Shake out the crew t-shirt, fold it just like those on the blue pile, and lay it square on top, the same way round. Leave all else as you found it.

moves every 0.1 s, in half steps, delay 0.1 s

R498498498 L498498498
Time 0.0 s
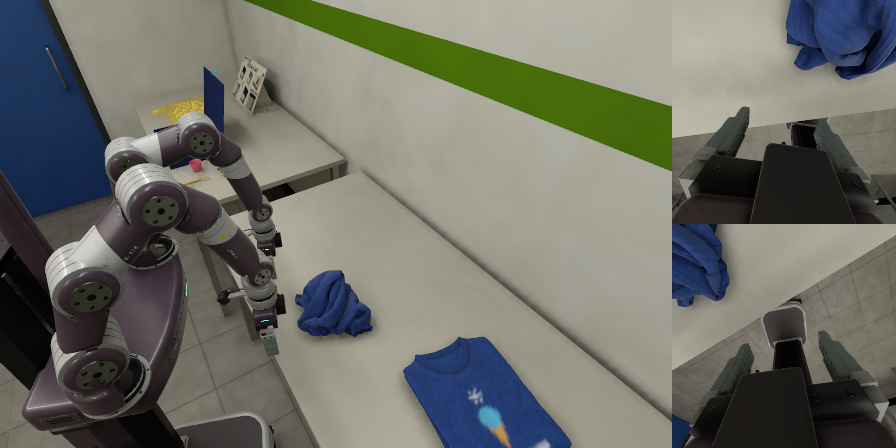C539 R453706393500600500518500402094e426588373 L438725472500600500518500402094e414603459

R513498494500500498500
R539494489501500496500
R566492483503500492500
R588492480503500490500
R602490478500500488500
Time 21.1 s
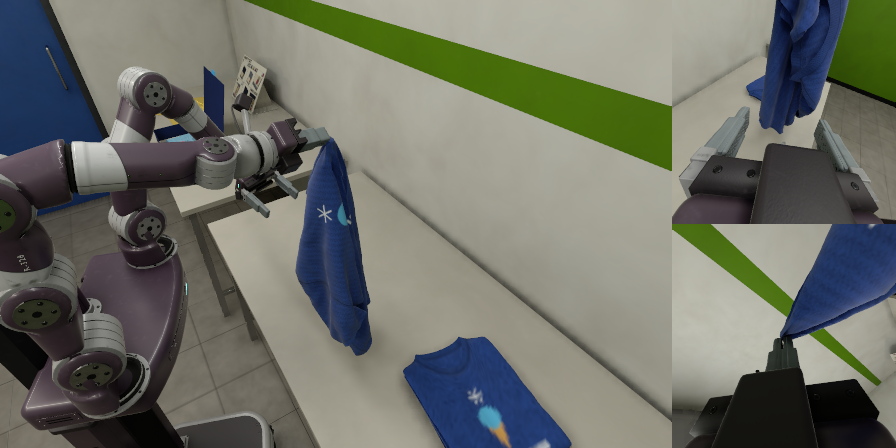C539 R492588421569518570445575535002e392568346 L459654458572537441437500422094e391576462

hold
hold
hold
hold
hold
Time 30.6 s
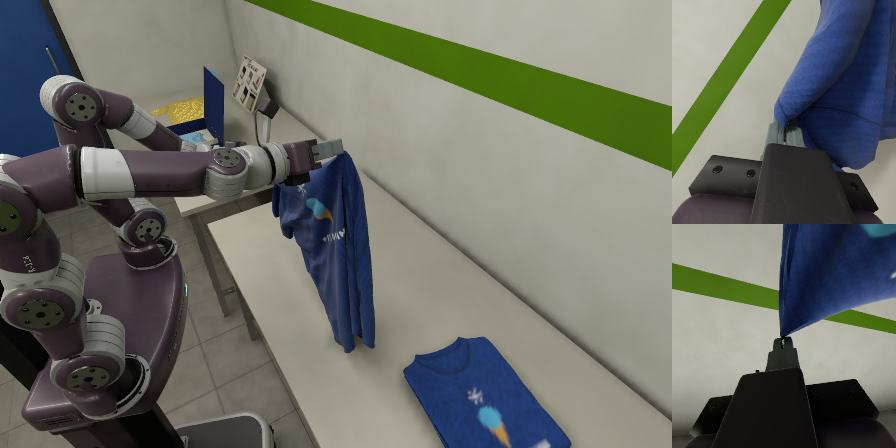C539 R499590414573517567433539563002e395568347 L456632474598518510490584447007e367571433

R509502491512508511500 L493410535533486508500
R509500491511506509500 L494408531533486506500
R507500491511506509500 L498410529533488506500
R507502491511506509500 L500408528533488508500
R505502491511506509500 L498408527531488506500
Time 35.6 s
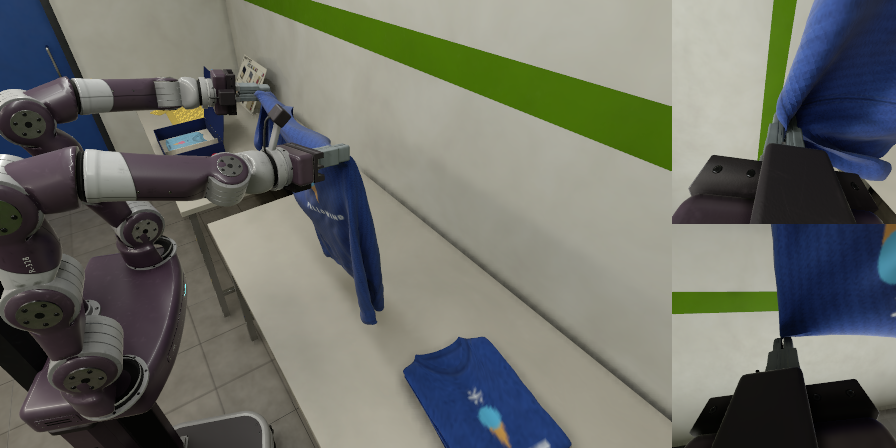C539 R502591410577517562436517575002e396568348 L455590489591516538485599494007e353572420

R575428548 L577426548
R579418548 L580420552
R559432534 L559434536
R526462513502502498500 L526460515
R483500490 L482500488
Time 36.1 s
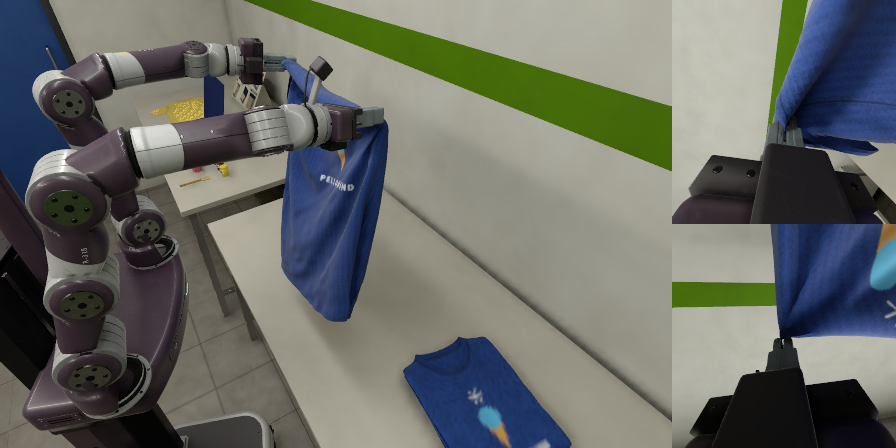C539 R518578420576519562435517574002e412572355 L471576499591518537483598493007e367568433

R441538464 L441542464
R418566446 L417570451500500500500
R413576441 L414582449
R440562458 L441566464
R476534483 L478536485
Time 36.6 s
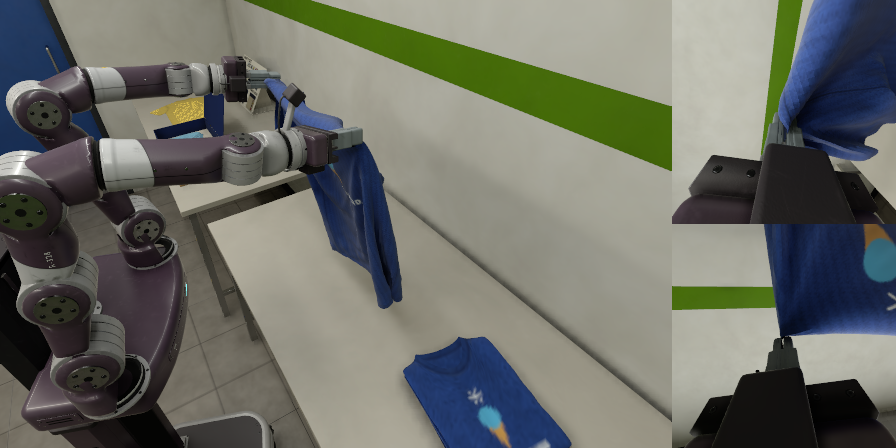C539 R506586412577517562436517575002e399569349 L459586492591516538485599493007e356571423

R518492514 L520492511
R555452537 L557452535
R575428548 L575428544
R579418548 L579420546
R561430534 L559432534
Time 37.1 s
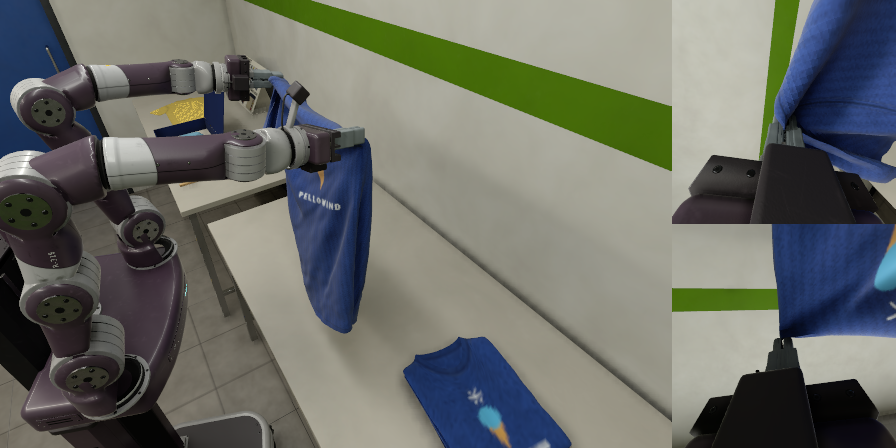C539 R511583416577519562436518575002e404570351 L465582496591518537483598493007e361569428

R528460514 L526462513
R483500492 L482500486
R441538468 L441540464
R417566453 L419568450
R414578447 L414582447
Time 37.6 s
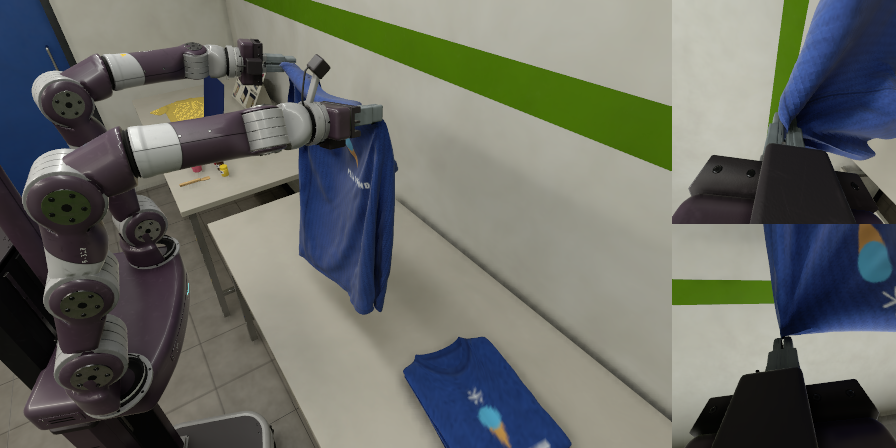C539 R515578419577517562436517575002e407571353 L469578498591517538485599493007e363569430

R434570458 L434570458
R469542480 L469542480
R496516497
hold
hold
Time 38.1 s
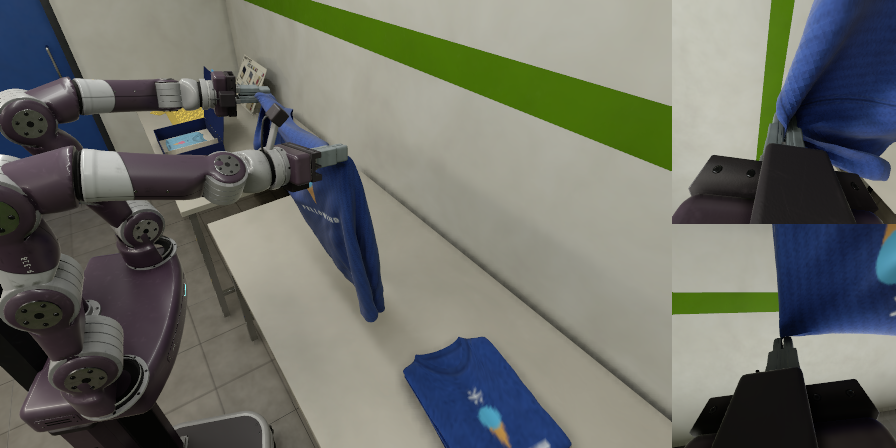C539 R501591410577518561436517575002e395568347 L455591489591517538485599493007e354572420

hold
hold
hold
hold
hold
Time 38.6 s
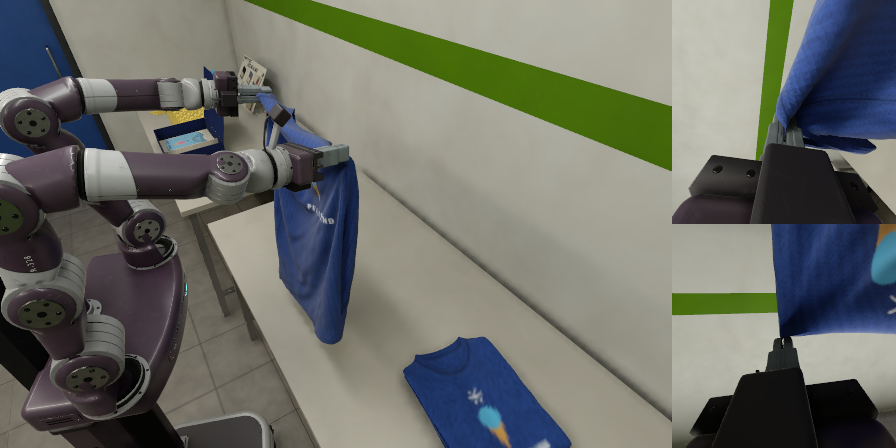C539 R502591410577518562436517575002e395568347 L455591490591517538484599493007e354572420

hold
hold
hold
hold
hold
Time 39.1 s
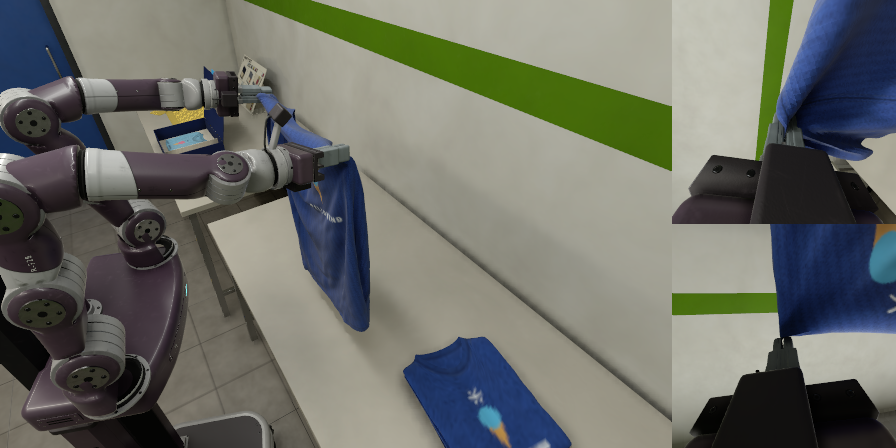C539 R502591411577518562436517575002e395568347 L456592490591517538484598493007e354572420

hold
hold
hold
hold
hold
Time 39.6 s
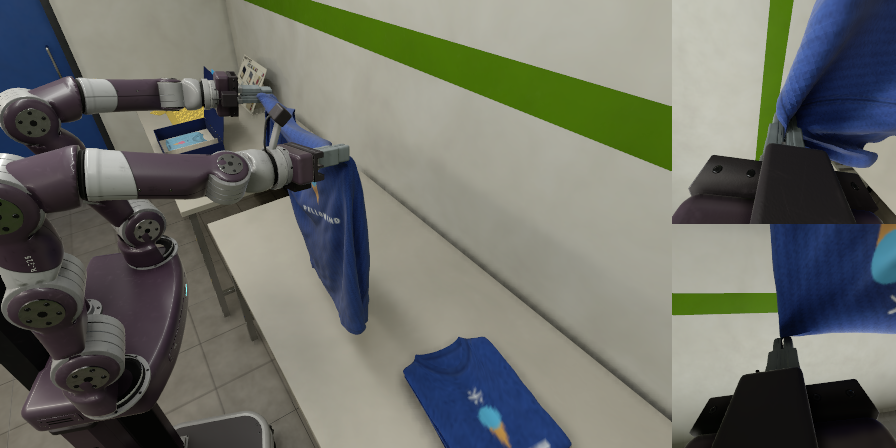C539 R502591411577518562436517575002e395568347 L456592490591517538484598493007e354572420

hold
hold
hold
hold
hold
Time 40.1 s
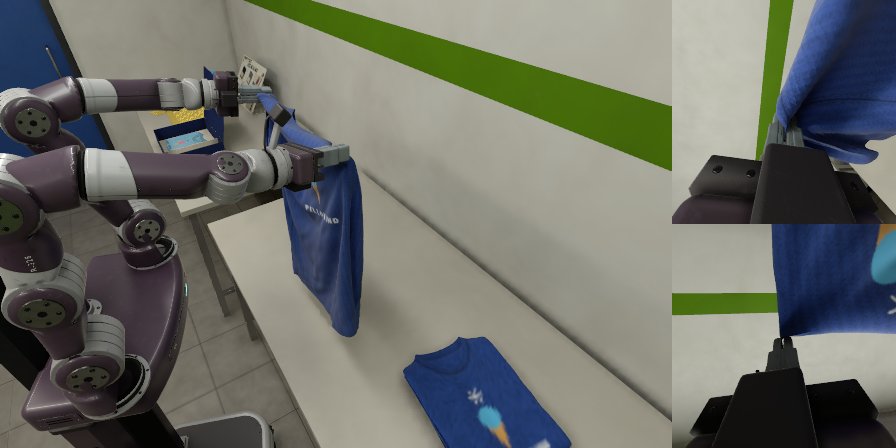C539 R502591411577518562436517575002e395568347 L456592490591517538484598493007e354572420

hold
hold
hold
hold
hold
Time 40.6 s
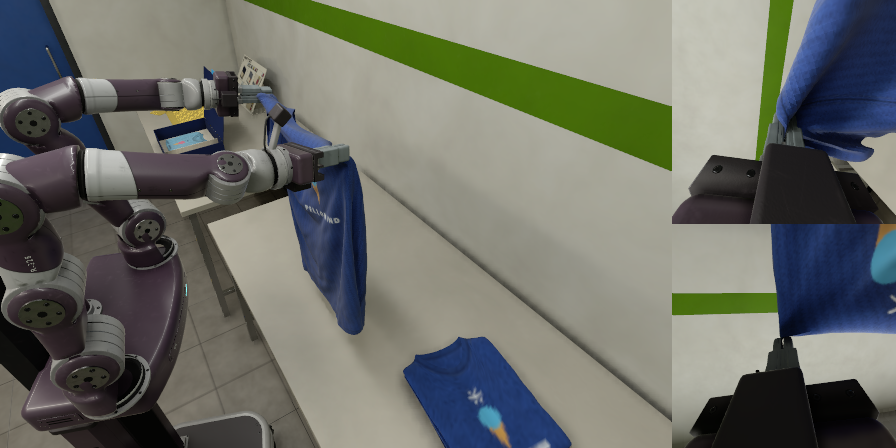C539 R502591411577518562436517575002e395568347 L456592490591517538484598493007e354572420

hold
hold
hold
B501500504
B503501511
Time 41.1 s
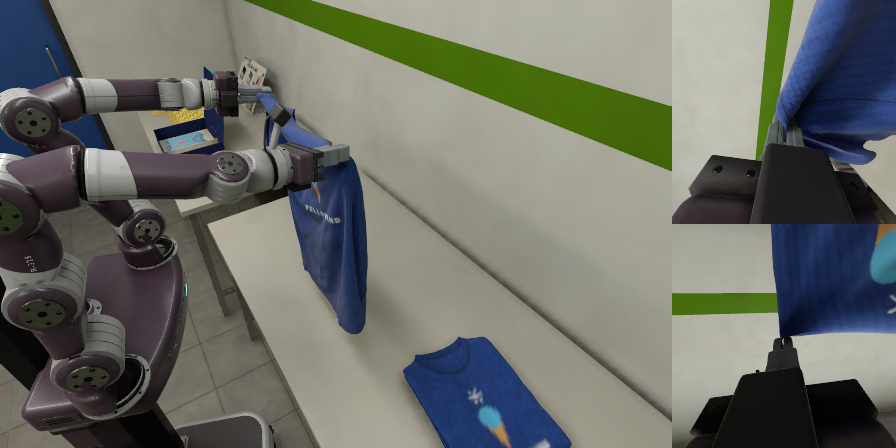C539 R502591411577518562436517575002e395568347 L456592490591517538484598493007e354572420

B506502520
B509503530
B512504540
B514505548
B516505555
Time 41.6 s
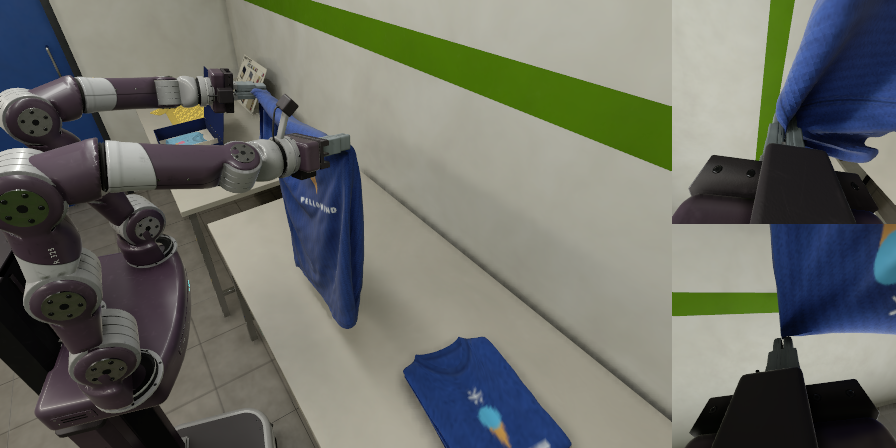C539 R502591424571518568430517569002e402568352 L449591499588517545485599492007e354572421

B518506562
B520507569
B522508574
B523508578
B524509581
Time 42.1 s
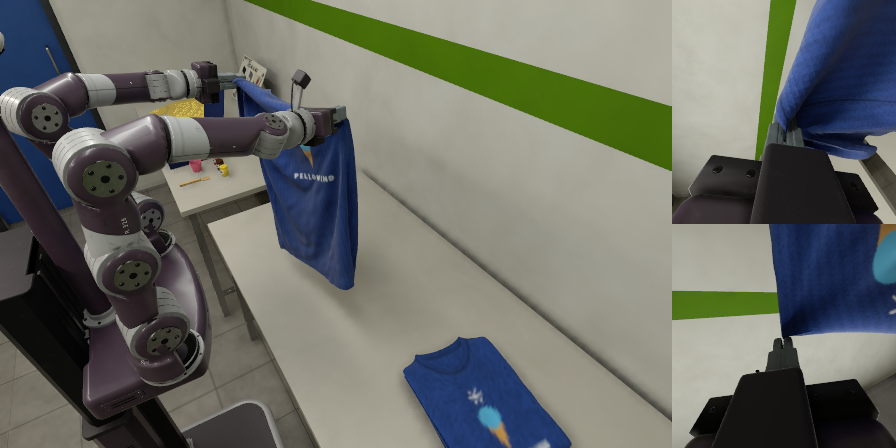C539 R499591460554518583416517551002e418568367 L430591521575517564487599489007e356572423

B524509583
B524509585
B524509584
B524509583
B523509580
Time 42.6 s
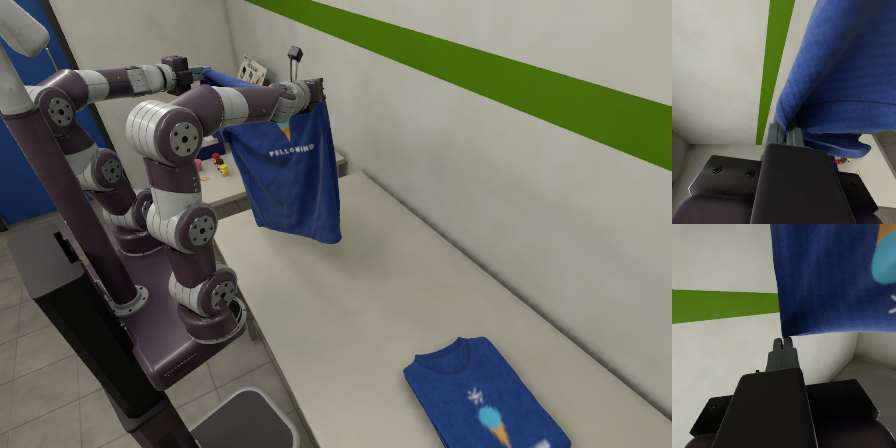C539 R483591505526518595404517523002e433568392 L399592542552517584491598485007e357572427

B522508576
B521507572
B520507566
B517506559
B515505552
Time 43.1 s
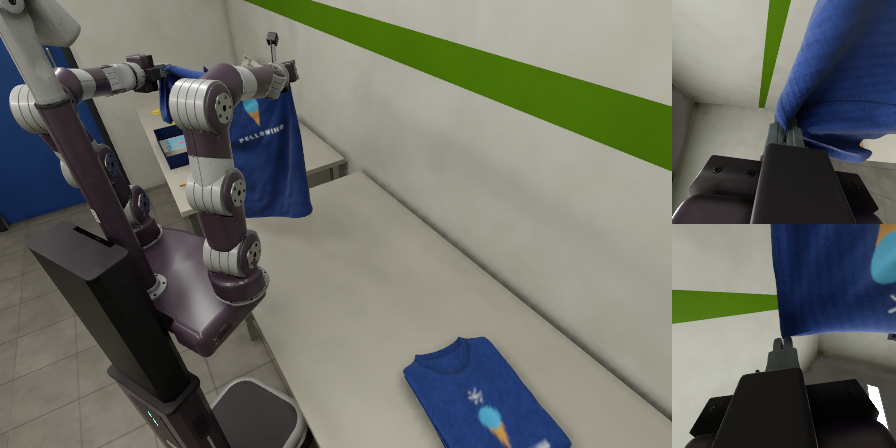C539 R456591540500518598402517497002e439568417 L366592553527517595495598483007e357572430

B513504544
B510503535
B507503526
B505502516
hold
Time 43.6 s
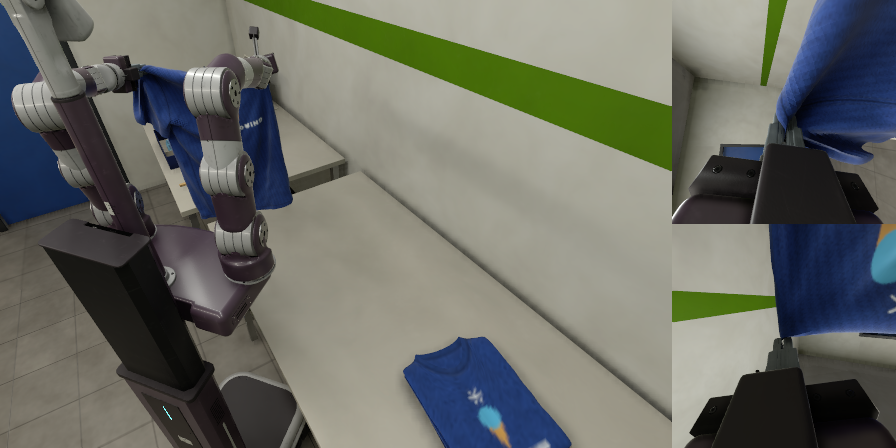C539 R438591555485518597403517482002e440568431 L347592554513517598498598483007e356572431

hold
hold
hold
hold
hold
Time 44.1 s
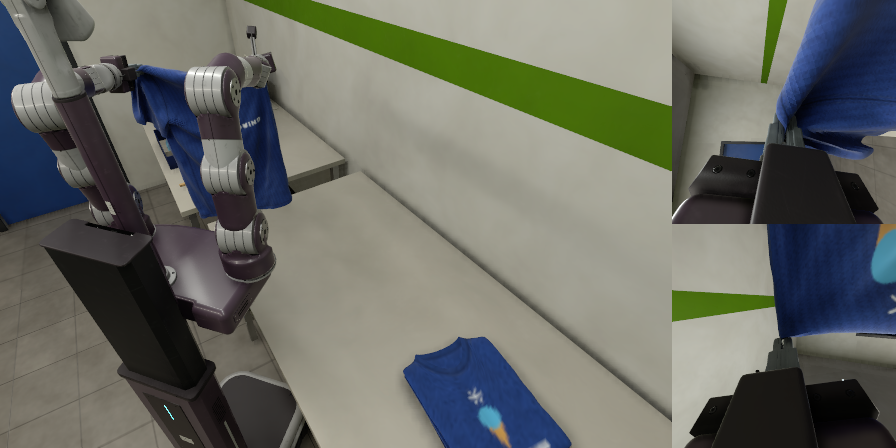C539 R437591556484518597403517481002e440568432 L345591554512517598498598483007e356572431

hold
hold
hold
hold
hold
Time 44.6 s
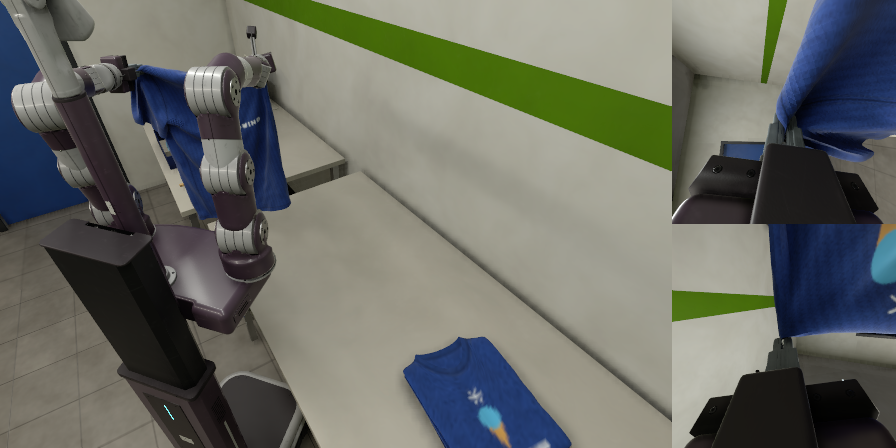C539 R437591556484518597403517481002e440568432 L345592554512517598498598483007e356572432

hold
hold
hold
hold
hold
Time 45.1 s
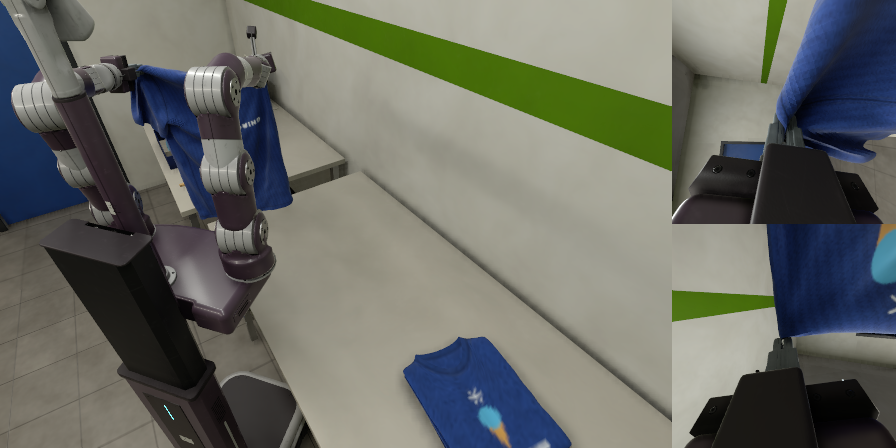C539 R437591556484518597403517481002e440568432 L345592554512517598498598483007e356572432

hold
hold
hold
hold
hold
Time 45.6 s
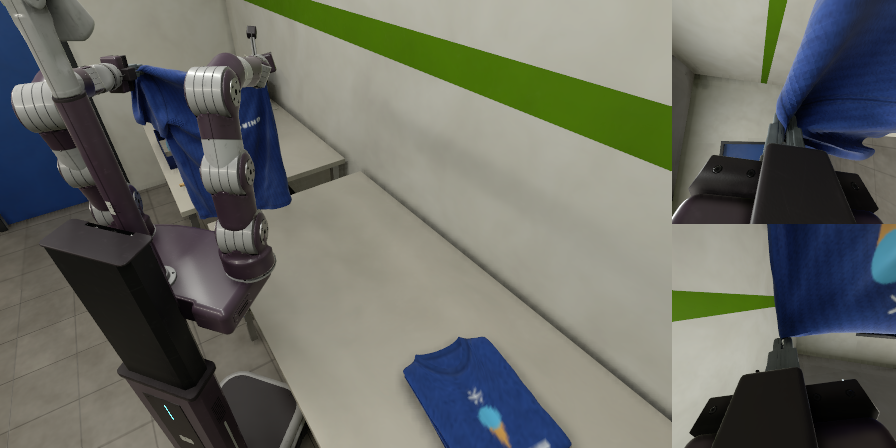C539 R437591556484518597403517481002e440568432 L345592554512517598498598483007e356572431

hold
hold
hold
hold
hold
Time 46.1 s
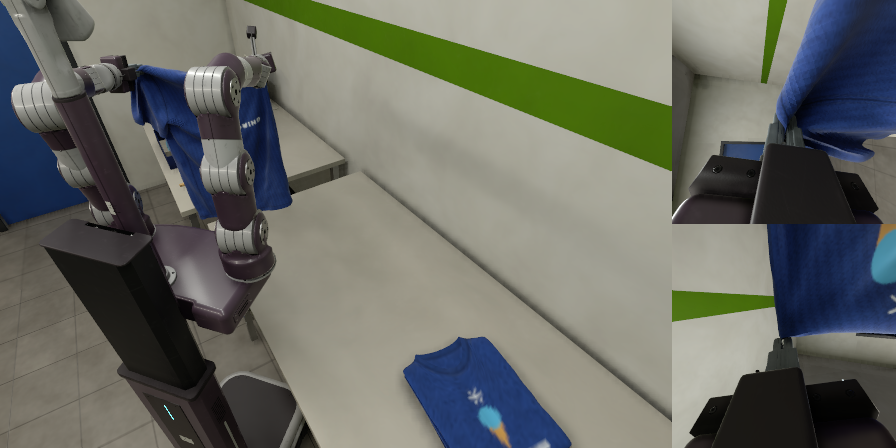C539 R437591556484518597403517481002e440568432 L345592554512517598498598483007e356572432

hold
hold
R514498514500502500500 L516498500
R526500531500506500500 L533498502
R536500546502510500500 L549498506502500500500
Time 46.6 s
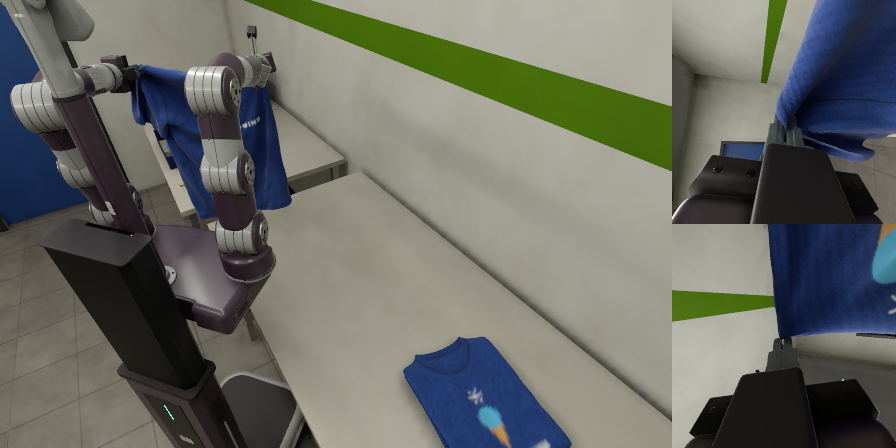C539 R438591557484518597403517481002e440568433 L346591554512517598498599483007e356572431

R541498553502510500500 L555498507
R541498549502510500500 L553498505502500500500
R533498538502510500500 L543500502
R526498531502508500500 L534500499
R524496527502506500500e506508529 L532500500e483498508
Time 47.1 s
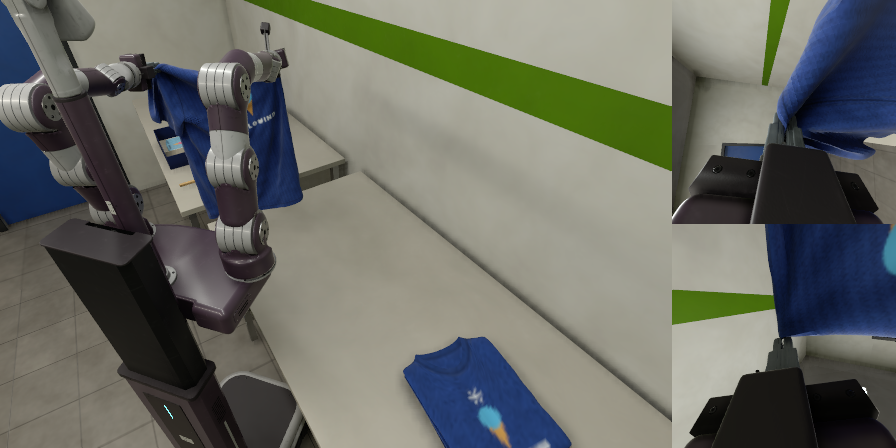C539 R447592569492518598402518489002e442571445 L358591556511516598498599484007e349572431

R524498529502506502500 L536500501502500500500e482488513
R532492540504508499500 L545498502
R541504551502510500500 L555506503
R550500558502512500500 L563502504500498500500
R555498563502514500500 L567502505
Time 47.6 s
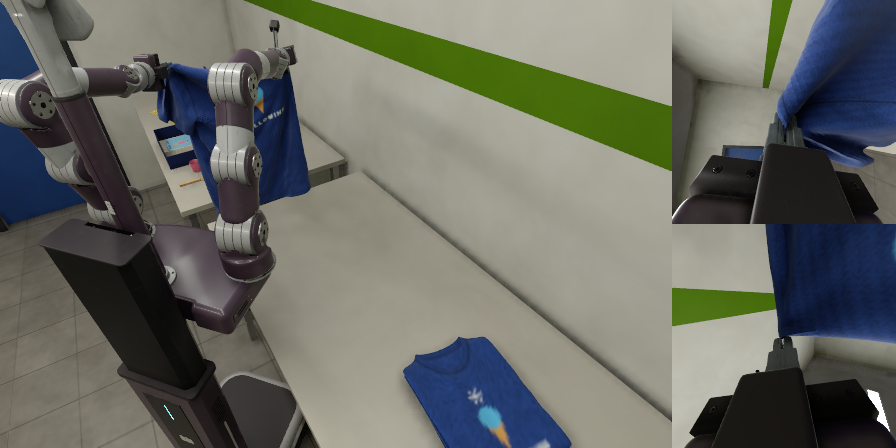C539 R454592580498516599402518496002e444574455 L369592557512515598499599485007e344571435

R553496562504514499500 L565498503
R548494556504512499500 L561496500
R543494551502512500500 L554498499
R538492545502510500500e515538552 L548498500e510496531
R536490544502510500500e515552550 L542498500504500499500
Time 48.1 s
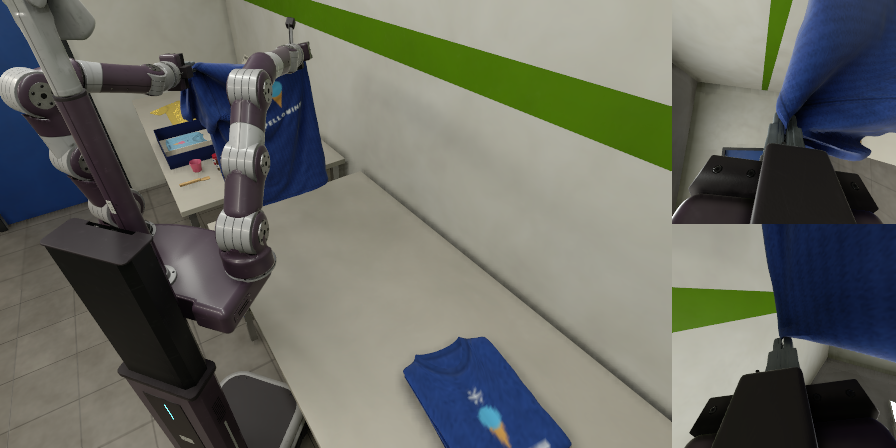C539 R467594595509515598402518506002e448581470 L385593559511516598499599484007e343568445

R536492544502510500500 L538500501
R541484547504512499500 L536494501
R538494543504512501500 L535498503
R526498529 L527500502
R512498511502504500500 L512496498
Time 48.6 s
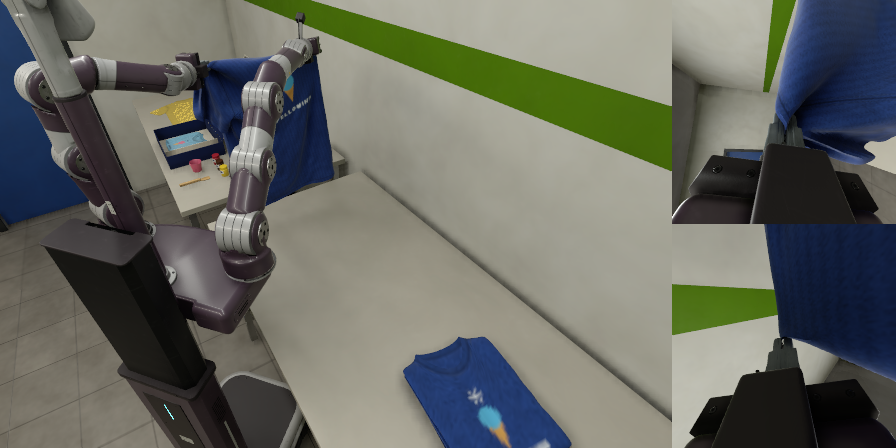C539 R475593607516515598402517514001e452594483 L396593560510514598499599486007e347568451

L501496494
hold
hold
hold
hold
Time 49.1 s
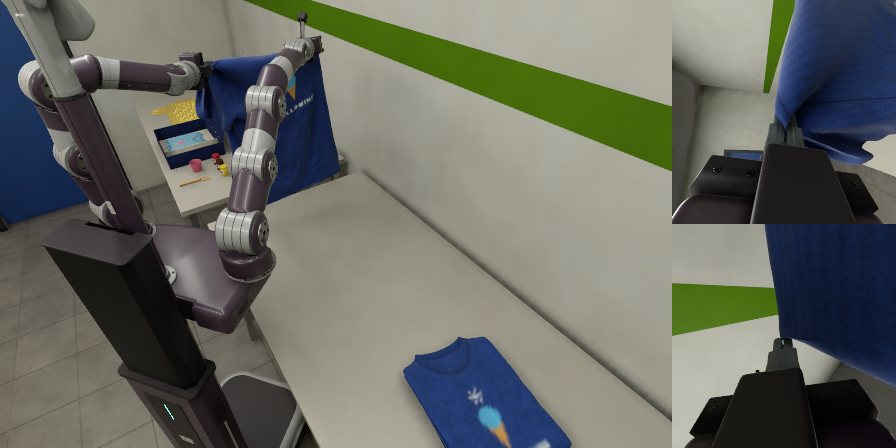C539 R477592608518514597403517515001e452597485 L397593560511514598499599486007e347568452

L500498500
R500498498
hold
hold
hold
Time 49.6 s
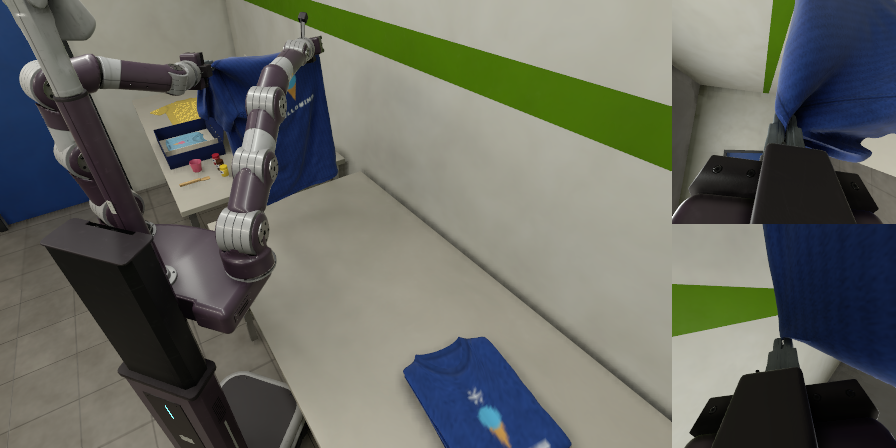C539 R477593609518514597403517515001e452597485 L397593561511514598499599486007e347568452

hold
hold
hold
R499498496
hold
